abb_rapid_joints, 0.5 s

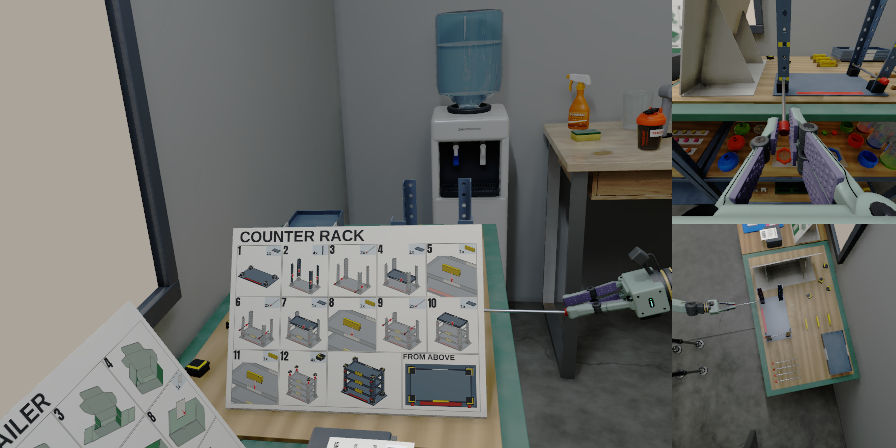R joints -106 74 97 130 152 33 -48, 739 223 62, 95 0 -30, 0 -100 0, 13. Torso joints 617. Base. Camera 943 1312 627, 20 -92 -33, -98 -19 -7
MoveAbsJ [-106.3,73.5,96.6,130.4,152.2,33.1,-47.9], vmax, fine, tool0;
g_MoveTo 12.8;
Set_torso [617.1];
Set_base [0.0,0.0,0.0];

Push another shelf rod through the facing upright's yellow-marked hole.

MoveAbsJ [-104.7,71.9,95.5,128.9,151.4,33.8,-46.1], vmax, fine, tool0;
g_MoveTo 0.0;
Set_torso [618.2];
Set_base [0.0,0.1,0.0];
